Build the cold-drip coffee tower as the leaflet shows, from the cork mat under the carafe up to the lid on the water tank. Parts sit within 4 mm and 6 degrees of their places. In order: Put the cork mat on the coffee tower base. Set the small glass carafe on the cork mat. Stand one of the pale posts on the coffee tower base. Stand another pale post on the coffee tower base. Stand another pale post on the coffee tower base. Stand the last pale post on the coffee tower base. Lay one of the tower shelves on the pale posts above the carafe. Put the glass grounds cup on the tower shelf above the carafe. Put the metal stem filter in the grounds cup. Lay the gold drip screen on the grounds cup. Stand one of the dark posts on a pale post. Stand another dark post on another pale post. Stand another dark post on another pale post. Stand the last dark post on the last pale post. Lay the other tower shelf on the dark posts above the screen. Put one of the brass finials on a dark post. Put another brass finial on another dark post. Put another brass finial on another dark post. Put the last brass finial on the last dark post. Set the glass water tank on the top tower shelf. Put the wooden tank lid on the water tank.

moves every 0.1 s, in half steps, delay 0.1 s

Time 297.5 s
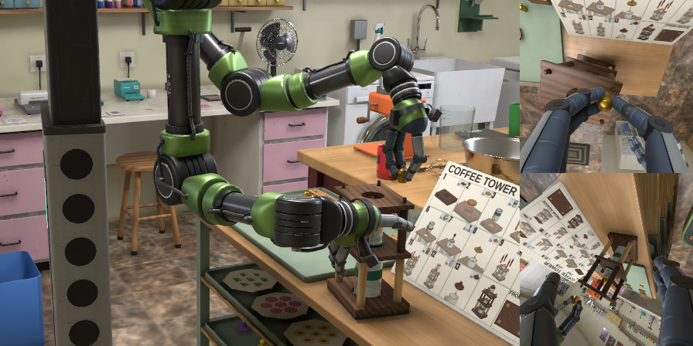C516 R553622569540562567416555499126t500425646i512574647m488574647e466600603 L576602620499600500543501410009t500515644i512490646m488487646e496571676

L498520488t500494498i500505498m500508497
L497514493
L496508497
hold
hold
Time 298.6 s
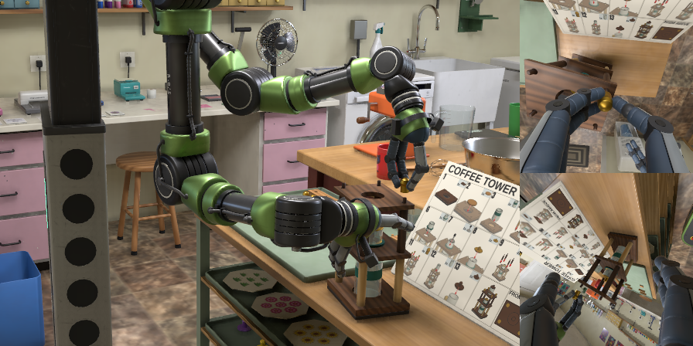C516 R553622569540562567416555499126t500425646i512574647m488574647e466600603 L577606618500600500543500410010t500515645i512490646m488487646e496570675

L498508500
L498508500
L498506502
hold
hold
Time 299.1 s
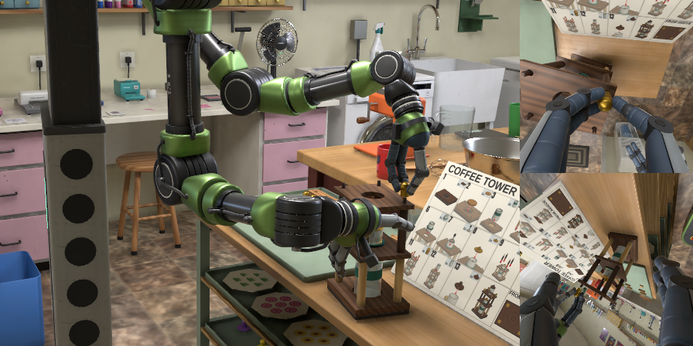C516 R553622569540562567416555499126t500425646i512574647m488574647e466600603 L577608618500600500543500410010t500515645i512490646m488487646e496570675

L498498502
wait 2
L498498500
L498498498
L496500497
L496500497
L496502499
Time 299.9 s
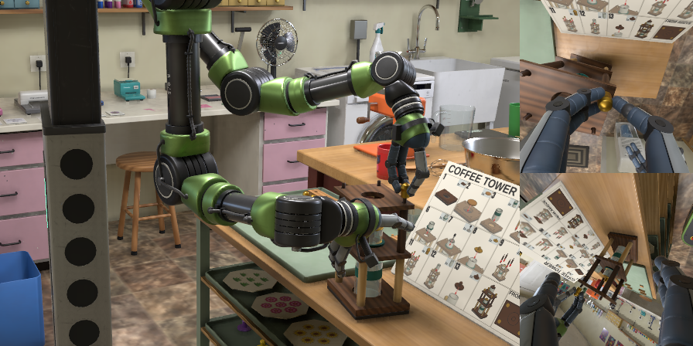C516 R553622569540562567416555499126t500425646i512574647m488574647e466600603 L577609617500600500543500410010t500515645i512490646m488487646e496570675

L498504502
L498504502
L497508504
L497510504
L495512503
